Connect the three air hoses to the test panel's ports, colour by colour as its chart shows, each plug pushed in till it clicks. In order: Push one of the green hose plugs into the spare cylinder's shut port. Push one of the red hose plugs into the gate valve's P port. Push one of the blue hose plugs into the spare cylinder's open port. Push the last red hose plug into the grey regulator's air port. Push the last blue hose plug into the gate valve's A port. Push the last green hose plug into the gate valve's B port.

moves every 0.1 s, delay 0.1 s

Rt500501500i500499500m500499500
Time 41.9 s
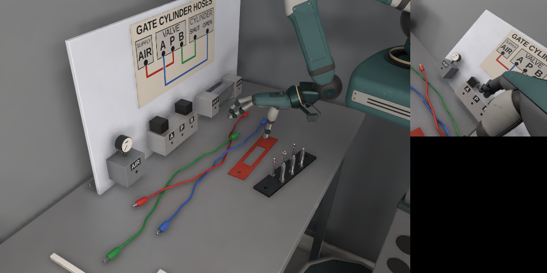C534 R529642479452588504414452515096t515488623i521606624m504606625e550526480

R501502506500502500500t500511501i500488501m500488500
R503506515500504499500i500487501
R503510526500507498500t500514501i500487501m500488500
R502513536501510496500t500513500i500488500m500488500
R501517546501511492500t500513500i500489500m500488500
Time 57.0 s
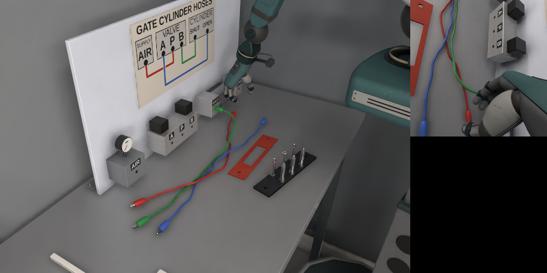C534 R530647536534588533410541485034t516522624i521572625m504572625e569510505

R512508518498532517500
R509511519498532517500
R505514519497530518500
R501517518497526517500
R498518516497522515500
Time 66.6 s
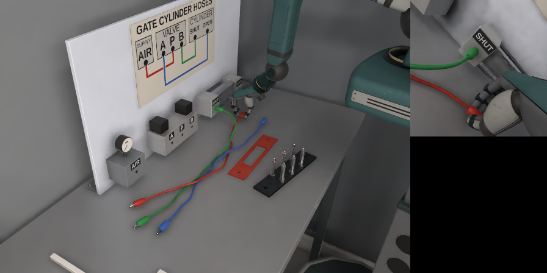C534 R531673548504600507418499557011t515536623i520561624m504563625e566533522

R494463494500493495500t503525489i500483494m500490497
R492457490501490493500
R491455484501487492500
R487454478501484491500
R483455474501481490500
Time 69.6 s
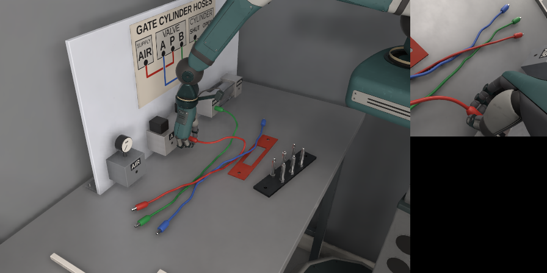C534 R487662491522582552452556432011t515536623i521561625m504562625e546537478

R496498506
R495499505m501490495
R495499504
R496500503
R497500503
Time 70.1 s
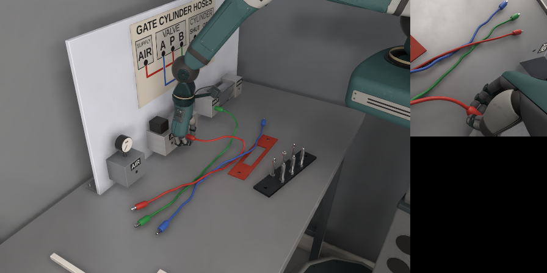C534 R485661493524582552453557433010t515536623i521560625m504562625e545539479

R497499503
hold
hold
hold
R498500501500501501500
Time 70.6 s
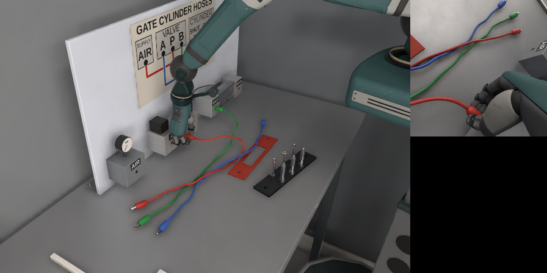C534 R484661494524582552453557433011t515536623i522560625m505562625e545540480

R497500502500502501500
R496500502
R496500503
R496500503
R495499504
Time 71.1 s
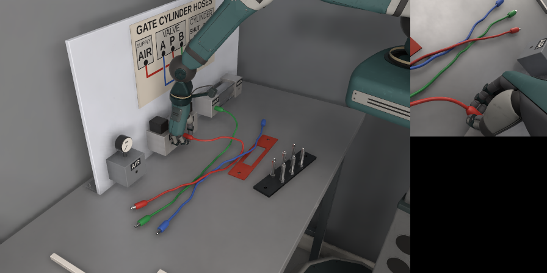C534 R484662494525582552451557433011t516536623i522560625m505562625e545541480

R493499505
R492499506500499500500
R490499507
R490500507500499501500
R491499507
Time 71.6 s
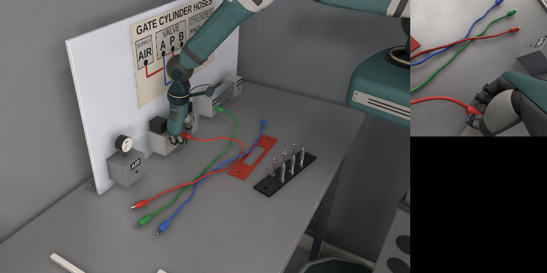C534 R482662495525582552453557433010t517536623i522561625m505562625e544543481

hold
R494500504
R497500502
hold
R497500503500502501500
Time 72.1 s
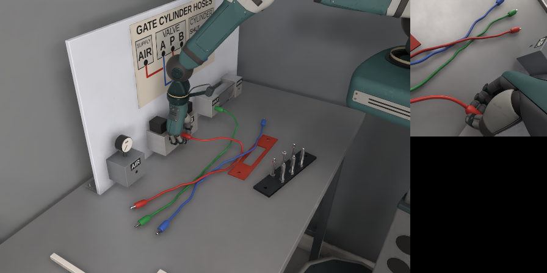C534 R482662495524582552453557433010t517536623i522561625m505562625e544543481

hold
hold
R497500503t501520492i499487495m499493497
R497500503500500501500t500507498i499495499m500498499
Rt500499500i500501500m500501500
R497499502t500497500i500503500m500503500
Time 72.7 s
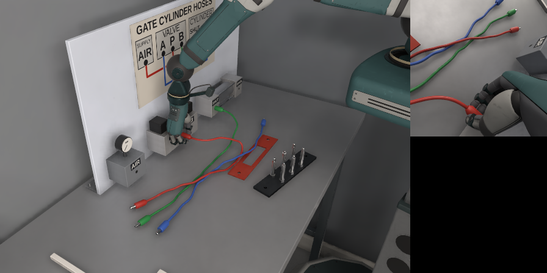C534 R482662495524582552453557433012t517535623i522561625m505562625e544542481

R497493497500500500500t500495500i500505500m500505500
R499485493500499501500t499489500i500510500m499510500
R510480497500503503500t498489501i500508500m499510500
R525479505500509504500t499493501i499504500m498509500
R539483518499518506500t499497501m499501500
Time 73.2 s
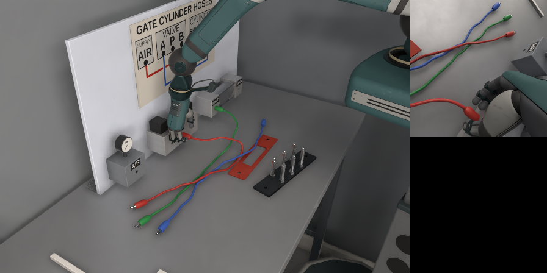C534 R484656494523582552449556434033t516524624i522571625m505573625e546536480

R546488527499524509500m500498500
R548493531498528511500
R547495531498531512500m500498500
R543498532497531512500
R541500534497531512500
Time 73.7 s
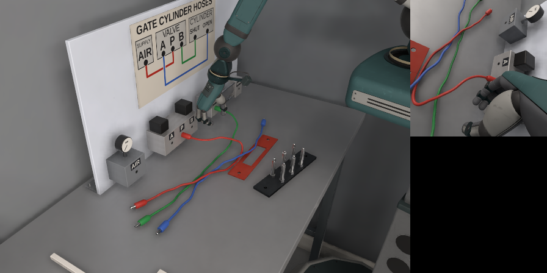C534 R508651507528589536416541465034t515522624i521571625m504572625e557517488

R540502534497531512500
R540502534497530513500
R542501534497530513500
R544501534497530513500
R545503534498530513500
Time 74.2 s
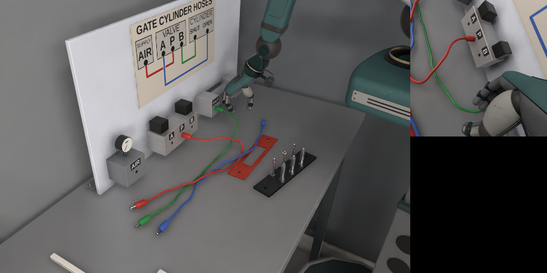C534 R529652523521596516403518516034t515522624i521571625m504571625e566511500

R544507534498528512500
R539511531499525510500
R533514527499520509500
R525516520500515506500
R517515514500509504500
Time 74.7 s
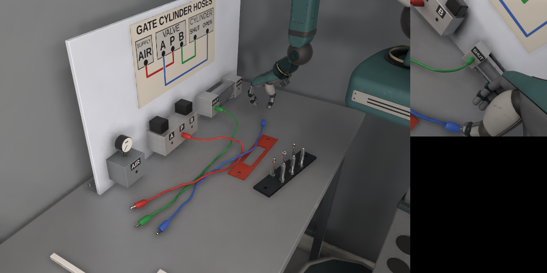C534 R548657537506600507418501557034t515522624i521571625m504571625e573515515

R509509507500505502500
R504503503
hold
hold
R499505498501497499500
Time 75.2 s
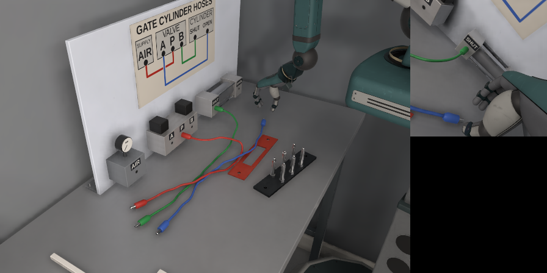C534 R551660539504600506422499562034t515522624i521571625m504571625e574519520

R497510495502495498500
R496516492502494498500
R496519492503493498500
R497520494502495499500
R498519497501497500500
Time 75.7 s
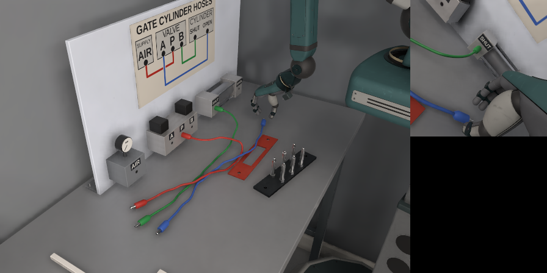C534 R549667537506599510416500555034t515522624i521571625m504571625e570525521

R499517499
R500514499500500500500
R500510500
R500507500
hold
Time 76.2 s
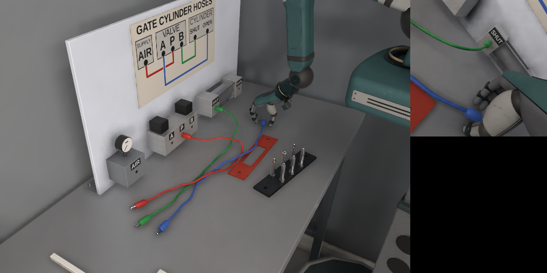C534 R549674536506599511416499554034t515522624i521571625m504571625e567534523

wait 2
Rt500505500i501496500m500496500
hold
R501503500m500496500
R501504500t500505500i500496500m500496500
R502505499t500505500i500496500m500496500
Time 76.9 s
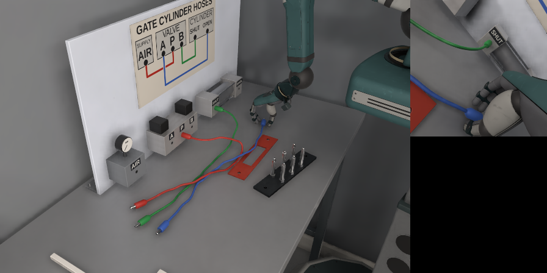C534 R549674536506599511416499554028t515526625i521569625m504568625e566534523

R502506499i500495500m500496500
Ri500495500
Rt501511497i500493498m500498499
Rt502517495i499489497m500496499
hold
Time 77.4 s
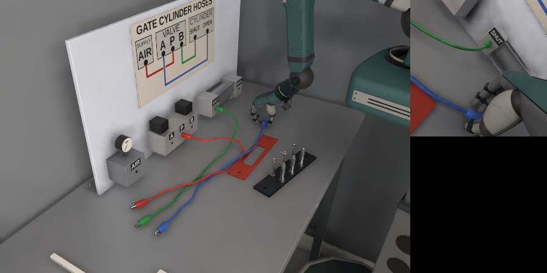C534 R549674536505599511416498554021t514529625i521566626m504563625e566534523

Rt501510497m500494498
R502505500t501512496i500493498m501491496
Rt503522492i500487496m501488495
Rt503524490i500486495
Rt503525490i499486495
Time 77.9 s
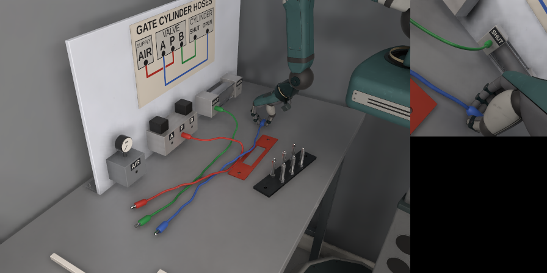C534 R549675536505599511416499554012t515535623i521561624m504563625e566535523

R502504500i499486495m500488495
R502500500
R502494501500499499500
R501487503501496496500
R499481505503491493500t501519493i500490497m501491497
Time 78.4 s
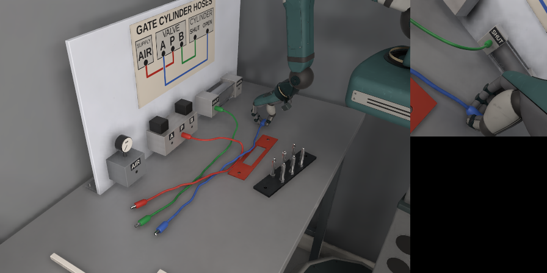C534 R549674536506599511415499553011t516535623i521561624m503562624e567534523

R497480509504487490500t500516494i500491497m501492497
R496481513505484488500
R495482517505481486500t500518493i499490496m501491496
R495484518505479485500t499516494i499491497
R495488519504478485500t500518494i499490497
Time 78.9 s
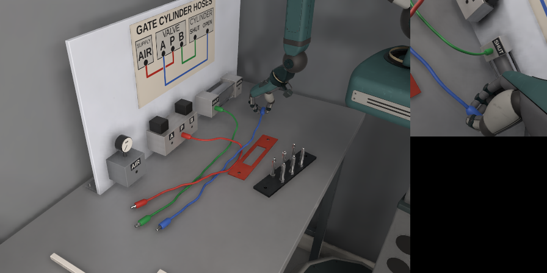C534 R548664542520595522406513532012t516535623i521561624m504562625e571522520

R495491520504478485500t500521492i500488496m501490496
R496494519504478486500t500524490i500486495m501489495
R496496519503477486500t500525489i500485494m500488495
R496497520503477486500t500522491i499487495m500489495
R496499521502476487500t499519492i499489496m500490495
